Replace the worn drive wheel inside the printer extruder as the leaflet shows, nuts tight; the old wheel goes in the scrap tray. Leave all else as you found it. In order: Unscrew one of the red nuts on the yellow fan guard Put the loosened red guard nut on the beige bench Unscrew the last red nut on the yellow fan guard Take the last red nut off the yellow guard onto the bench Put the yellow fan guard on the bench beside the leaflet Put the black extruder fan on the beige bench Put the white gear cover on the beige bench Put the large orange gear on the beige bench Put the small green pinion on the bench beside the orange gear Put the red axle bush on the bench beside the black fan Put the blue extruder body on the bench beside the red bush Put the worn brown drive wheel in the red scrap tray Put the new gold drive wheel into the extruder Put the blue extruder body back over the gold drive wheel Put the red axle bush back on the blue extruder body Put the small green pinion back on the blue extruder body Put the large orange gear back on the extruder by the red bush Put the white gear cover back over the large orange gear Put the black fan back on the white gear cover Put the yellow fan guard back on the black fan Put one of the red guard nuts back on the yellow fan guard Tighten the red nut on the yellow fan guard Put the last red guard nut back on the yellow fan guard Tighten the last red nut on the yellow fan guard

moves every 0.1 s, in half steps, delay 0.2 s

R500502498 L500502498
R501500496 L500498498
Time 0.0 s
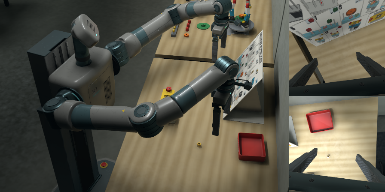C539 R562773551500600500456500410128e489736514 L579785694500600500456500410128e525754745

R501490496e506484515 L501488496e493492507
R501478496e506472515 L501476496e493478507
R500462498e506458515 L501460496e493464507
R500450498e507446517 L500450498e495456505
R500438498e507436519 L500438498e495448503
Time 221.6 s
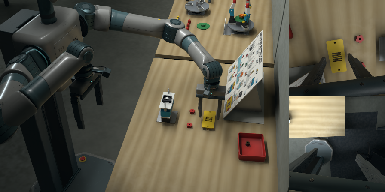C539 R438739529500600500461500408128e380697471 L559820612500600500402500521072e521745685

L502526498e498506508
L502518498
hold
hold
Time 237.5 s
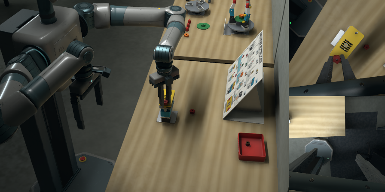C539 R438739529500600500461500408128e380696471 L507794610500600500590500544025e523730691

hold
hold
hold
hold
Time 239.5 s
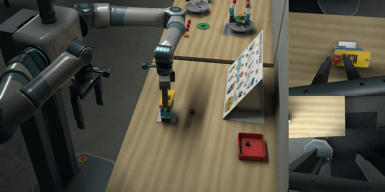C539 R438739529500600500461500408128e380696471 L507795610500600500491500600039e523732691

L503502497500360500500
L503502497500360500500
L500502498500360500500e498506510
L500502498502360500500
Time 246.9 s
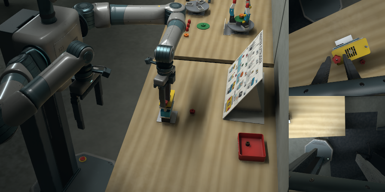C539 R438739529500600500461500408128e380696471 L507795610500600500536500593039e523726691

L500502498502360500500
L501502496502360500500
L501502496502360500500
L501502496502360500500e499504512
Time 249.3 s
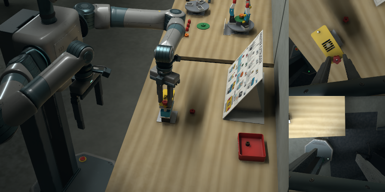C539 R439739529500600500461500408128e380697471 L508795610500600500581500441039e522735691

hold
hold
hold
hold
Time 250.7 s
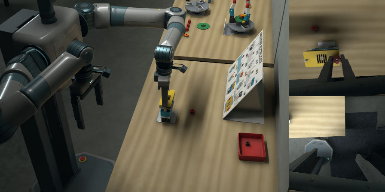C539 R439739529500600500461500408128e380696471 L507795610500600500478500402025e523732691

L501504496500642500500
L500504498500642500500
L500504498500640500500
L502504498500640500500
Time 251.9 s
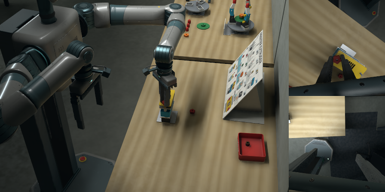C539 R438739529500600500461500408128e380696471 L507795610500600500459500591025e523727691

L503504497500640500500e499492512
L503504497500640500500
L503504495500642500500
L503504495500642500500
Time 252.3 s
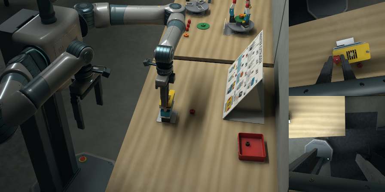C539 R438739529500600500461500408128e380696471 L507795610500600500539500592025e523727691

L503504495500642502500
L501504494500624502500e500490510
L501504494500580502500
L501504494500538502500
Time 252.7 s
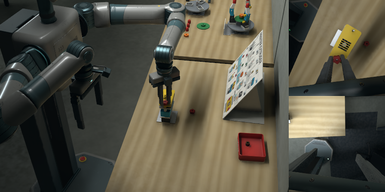C539 R438739529500600500461500408128e380696471 L507795610500600500595500532025e523726690

hold
hold
hold
L501504494500498502515
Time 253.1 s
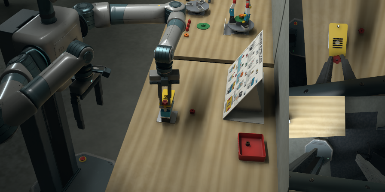C539 R439739529500600500461500408128e380697471 L507795610500600500600500497025e523725690

L501504494500498502514
hold
hold
L500500498500498500500
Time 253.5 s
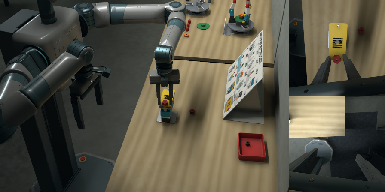C539 R439739529500600500461500408128e380697471 L507795609500600500600500497039e523725690

L500502498500464500500
L502502498500418500500
L502502498500380500500
L503502497500364500500
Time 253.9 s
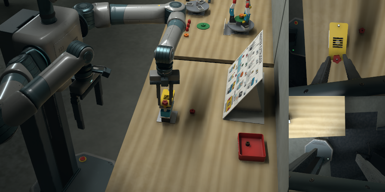C539 R438739529500600500461500408128e380697471 L507795609499600500600501499039e523725690

L501502496502362500500
L500504498502360500500e499500512
L500502498502360500500
L500502498502360498500
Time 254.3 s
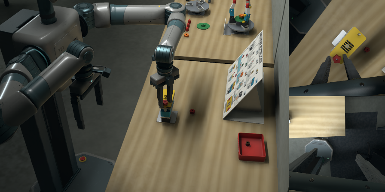C539 R439739529500600500461500408128e380697471 L507795609499600500573501569039e523727691

L500502498502360500500
L501504496500360500500
L501502496500360500500
L501502496500360500500
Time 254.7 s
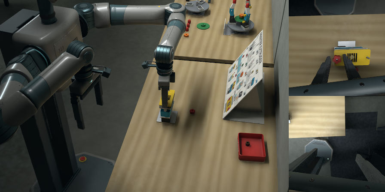C539 R438739529500600500461500408128e380697471 L507795610500600500509500600039e523727690

L501502496502360500500e499500512
L500504498502360500500
L502502498502360500500
L502502498502360500500
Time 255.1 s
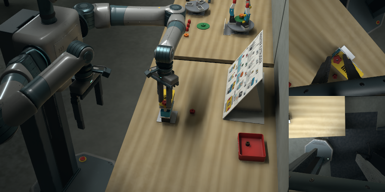C539 R439739529500600500461500408128e380697471 L507795609499600500425500567039e523729691

L502502498502360500500
L501502496502360500500
L501502496500360500500
L501502496500360500500e499502514
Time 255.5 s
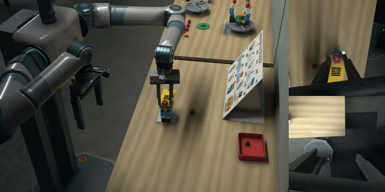C539 R438739529500600500461500408128e380696471 L507795610499600500400499501039e523730691

L500504498502360500500
L500502498502360500500
L501502496502360500500
L503502497500360500500
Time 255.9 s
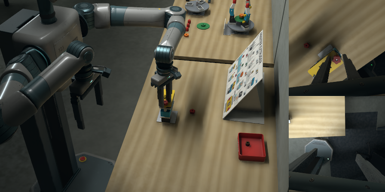C539 R438739529500600500461500408128e380697471 L507795609500600500440500420039e523731691

L503502497500360500500
L502502498500360500500
L500502498502360500500e498508510
L500504498502384500500
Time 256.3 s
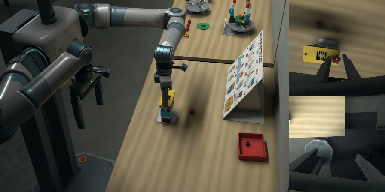C539 R439739529500600500461500408128e380697471 L507795609500600500508500400039e522733690

L501502496500428500500
hold
L501502496500492500500
hold
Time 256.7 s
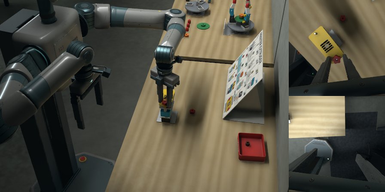C539 R438739529500600500461500408128e380696471 L507795609499600500577501436039e522734690

hold
L500502498500500500475
hold
L503502497
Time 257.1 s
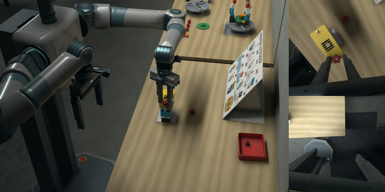C539 R438739529500600500461500408128e380696471 L507795609499600500579501439039e522735690

hold
L503502497500508500500
L503502497500548498500
L503502497500594498500
L503502497500628498500e501486513
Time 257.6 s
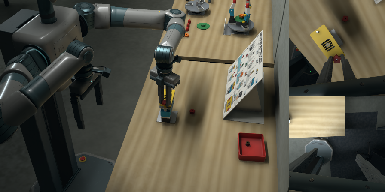C539 R438739529500600500461500408128e380696471 L507795609499600500579501438025e522735690

L503502497500638498500
L503502497500640500500
L503502497500640500500
L503502497500640500500e501484515
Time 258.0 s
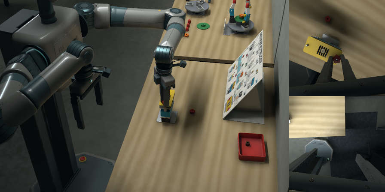C539 R438739529500600500461500408128e380696471 L507795610500600500527501404025e522733690

L503502497498640500500
L503502497500640500500
L503502497500642500500
L503502495500642500500
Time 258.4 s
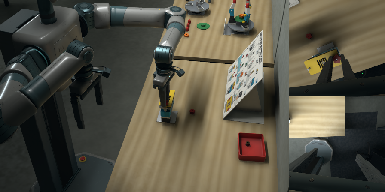C539 R438739529500600500461500408128e380697471 L507795610500600501448501414025e523731690

L503502495500640502500
L503502495500640502500e499490512
L503502495500640500500
L501502494500640500500
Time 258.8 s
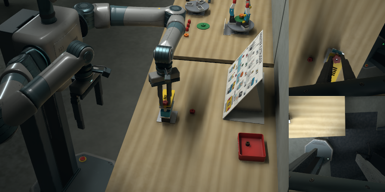C539 R438739529500600500461500408128e380697471 L507795610501600500402501481025e523730691

L501502494500640500500
L501502496500640500500
L501502496502642500500e501486515
L501502496502642500500
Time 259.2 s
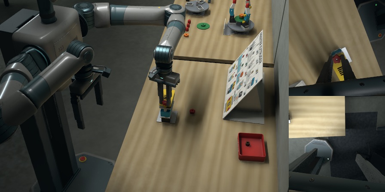C539 R439739529500600500461500408128e380696471 L507795610501600500419500559025e523729691

L501502496502640500500
L501500496502640500500
L501500496502640500500
L500500498502640500500e500488510
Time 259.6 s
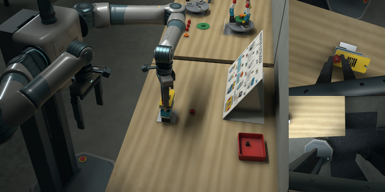C539 R439739529500600500461500408128e380697471 L508795610500600500489500599025e523727691

L500500498502640500500
L500500498502640500500
L500500498502640500500
L500500498502638498500
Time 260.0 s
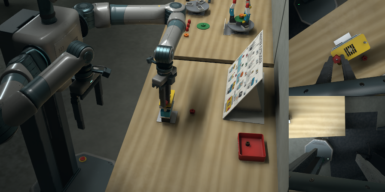C539 R439739529500600500461500408128e380697471 L508795609500600500565500576025e523726691

L500500498502604498500
hold
hold
L502500498500506500500
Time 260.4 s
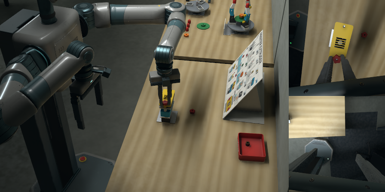C539 R439739529500600500461500408128e380697471 L507795609500600500600500507025e523726691

Le499492514
hold
hold
hold
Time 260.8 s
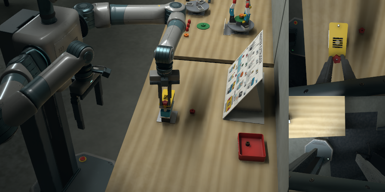C539 R439739529500600500461500408128e380696471 L507795609500600500600500498025e523725691

L502500498500498498515
L502500498500498498514
hold
hold
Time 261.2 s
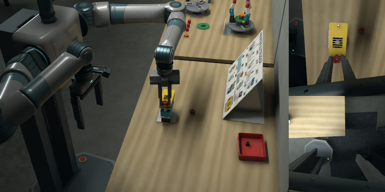C539 R439739529500600500461500408128e380696471 L507795609500600500600500498030e523725691

L500504498500484500500
L500504498500442500500
L500502498500398500500
L501502496500370500500
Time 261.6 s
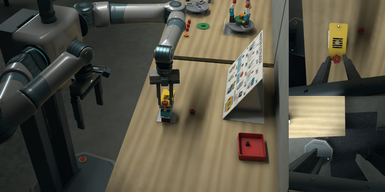C539 R438739529500600500461500408128e380696471 L507795610500600500600500499039e523725691

L501502496500362500500e499504512
L501502496500360500500
L502502498500360500500
L500502498500360500500
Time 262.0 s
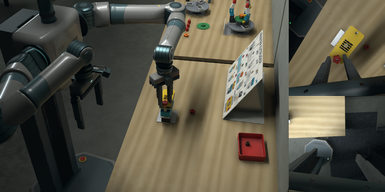C539 R438739529500600500461500408128e380696471 L507795610500600500579500562039e523726691

L500504498500360500500e499500512
L501502496500360500500
L503502497500360500500
L501502496500360500500
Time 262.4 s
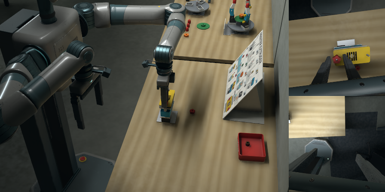C539 R439739529500600500461500408128e380696471 L507795610500600500508500600039e523727691

L500502498500362500500
L500502498500362500500
L502502498500360500500e499504514
L502504498500360500500
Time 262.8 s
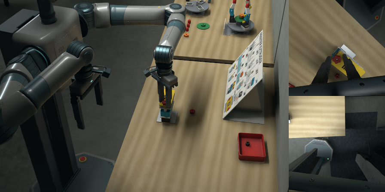C539 R438739529500600500461500408128e380697471 L507795610500600500440500580039e523728691

L503502497500360500500
L501502496500360500500
L501502496500360500500
L500502498500360502500e499504516
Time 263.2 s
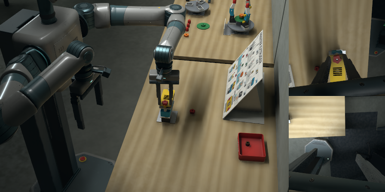C539 R439739529500600500461500408128e380697471 L507795610501600500401501511039e523729691

L500502498500360500500
L502502498500360500500
L501502496500360500500
L501502496500360500500
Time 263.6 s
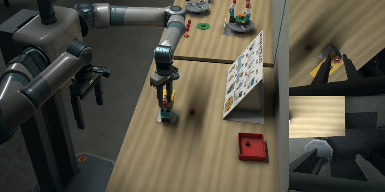C539 R439739529500600500461500408128e380696471 L507795610500600500432500427039e523730691

L501504496500360500500
L500504498500360500500e499508516
L502502498500360500500
L502502498500368500500
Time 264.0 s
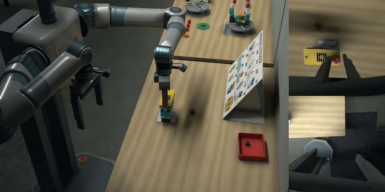C539 R438739529500600500461500408128e380696471 L507795610500600500498500400039e523733690

L501502496500406500500
L501502496
hold
hold
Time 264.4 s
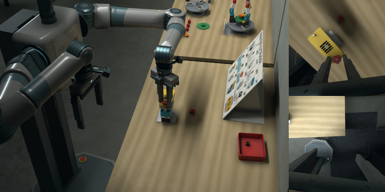C539 R438739529500600500461500408128e380696471 L507795610500600501574500433039e522734690

L500502498500500500500
hold
hold
L503502497500500500475
hold
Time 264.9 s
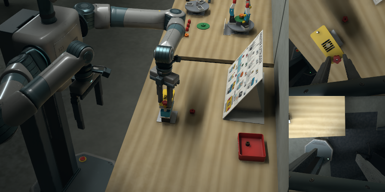C539 R438739529500600500461500408128e380696471 L507795610500600500579500438039e522734690

hold
hold
L501502496500524500500
L501502496500568500500
L501504496500610500500
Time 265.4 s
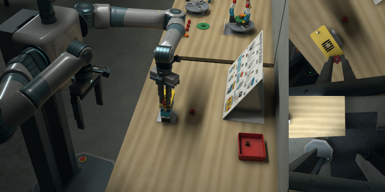C539 R438739529500600500461500408128e380696471 L507795610500600500579500438025e522734690

L501504496500632500500e501490516
L501504496500638500500
L501504496500640500500
L500504498500640500500
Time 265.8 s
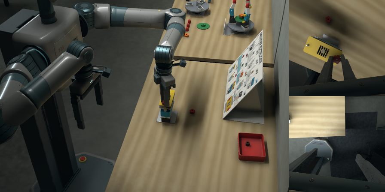C539 R439739529500600500461500408128e380696471 L507795610500600500529500404025e522733690

L500504498500640500500e501486516
L500504498500640500500
L500504498500640500500
L500504498500640500500
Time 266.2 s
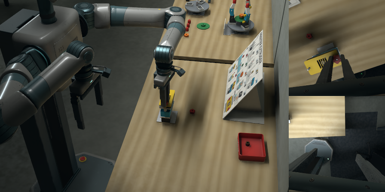C539 R438739529500600500461500408128e380696471 L507795610500600500449500414025e523732691

L500504498500640500500
L502504498500640500500
L502504498500640500500e499490512
L502504498500640500500
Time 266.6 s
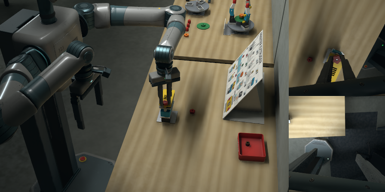C539 R438739529500600500461500408128e380697471 L507795610500600500402500479025e523730691

L502504498500640500500
L502504498500640498500
L502504498500640498500e499492512
L502504498500640498500
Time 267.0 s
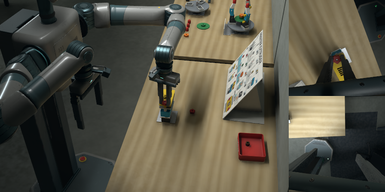C539 R438739529500600500461500408128e380696471 L507795610500600500418500558025e523729691

L502504498500640498500
L502504498500640500500
L503504497500640500500e501490516
L503504497500636500500
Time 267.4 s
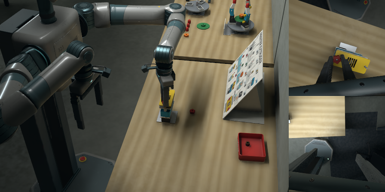C539 R438739529500600500461500408128e380696471 L507795610500600500477500597025e523727691

L503504497500630500500
L503504497498618500500
L503504497498606500500
L503504497500592500500
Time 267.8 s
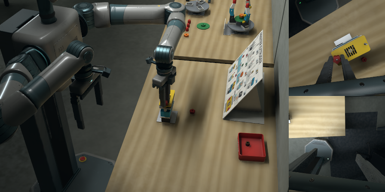C539 R438739529500600500461500408128e380696471 L507795610500600500561500579025e523726691

L502504498500578500500e499490512
L501504496500558500500
L500504498500534500500
hold
